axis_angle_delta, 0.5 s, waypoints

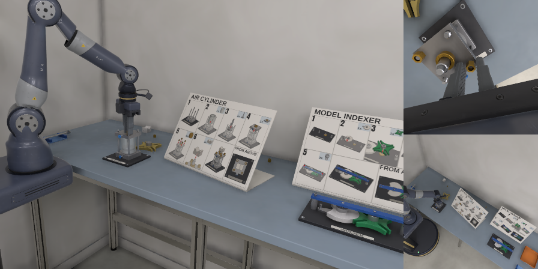R 363 -179 130, 0 1 -100, -31 -95 -1, 20. Base. Camera -584 -1074 523, 82 48 -30, 52 -85 5

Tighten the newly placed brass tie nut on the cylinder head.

position: 0.1 0.0 0.0; rotation: 0.00 0.00 1.00 40.5
base: 0.0 0.0 0.0
